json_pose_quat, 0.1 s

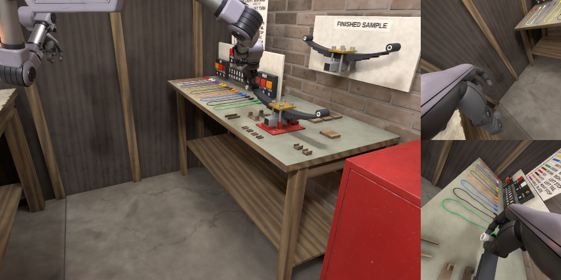R 404 -629 1009, 5 -18 -98, 100 8 4, 4, tips 15 33 124, 22 59 126, 5 45 63, -12 43 55, -28 40 51. L 441 300 1144, 0 0 -100, -100 1 0, 38, tips 15 -10 115, 24 -82 117, 5 -43 74, -11 -40 66, -27 -38 59. Base. Camera -992 -300 1353, 91 -8 -41, -10 -100 -1
{"right": {"position": [0.404, -0.629, 1.009], "rotation": [0.080, 0.675, 0.732, -0.048], "gripper": 0.004, "thumb": [0.015, 0.033, 0.124], "index": [0.022, 0.059, 0.126], "middle": [0.005, 0.045, 0.063], "ring": [-0.012, 0.043, 0.055], "little": [-0.028, 0.040, 0.051]}, "left": {"position": [0.441, 0.300, 1.144], "rotation": [0.001, -0.705, 0.709, 0.000], "gripper": 0.038, "thumb": [0.015, -0.010, 0.115], "index": [0.024, -0.082, 0.117], "middle": [0.005, -0.043, 0.074], "ring": [-0.011, -0.040, 0.066], "little": [-0.027, -0.038, 0.059]}, "base": [0.000, 0.000, 0.000]}

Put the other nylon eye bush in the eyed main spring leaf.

{"right": {"position": [0.405, -0.632, 1.009], "gripper": 0.000, "thumb": [0.018, 0.046, 0.120], "index": [0.021, 0.046, 0.121], "middle": [0.005, 0.044, 0.063], "ring": [-0.012, 0.042, 0.056], "little": [-0.027, 0.040, 0.051]}, "left": {"thumb": [0.016, -0.010, 0.115]}}
